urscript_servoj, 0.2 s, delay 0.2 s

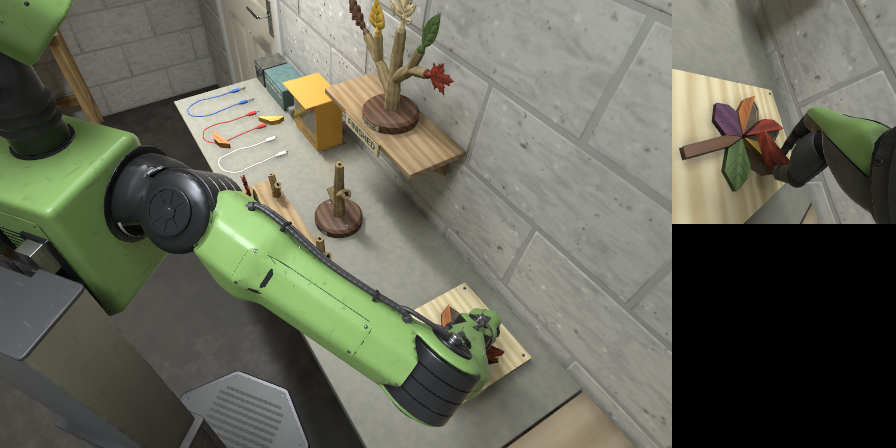R joints -46 71 82 -12 61, 287 -616 88, -3 -35 -94, 100 -7 -1, 9, tips 15 30 124, 15 64 125, 6 45 63, -10 43 56. Torso joints 896. Base. Camera -203 -454 986, 60 22 -77, 34 -94 0
servoj([-0.8009, 1.2394, 1.4358, -0.2135, 1.0568])
rq_move(231)
set_thumb([0.015, 0.030, 0.124])
set_index([0.015, 0.064, 0.125])
set_middle([0.006, 0.045, 0.063])
set_ring([-0.010, 0.043, 0.056])
set_torso([0.896])
set_base([0.000, 0.000, 0.0000])

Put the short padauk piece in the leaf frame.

servoj([-0.7374, 1.1650, 1.3851, -0.1697, 0.9522])
rq_move(255)
set_thumb([0.015, 0.039, 0.122])
set_index([0.017, 0.054, 0.122])
set_ring([-0.010, 0.043, 0.055])
set_base([0.000, 0.000, 0.0001])
